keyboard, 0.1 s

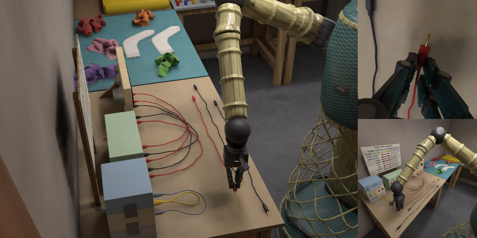R 163 1119 1143, -1 100 0, -100 -1 -2, 13. Base. Camera 1193, -2 59 81, 100 3 0

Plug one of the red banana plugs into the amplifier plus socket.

> a13 r7 s4 e6 x13
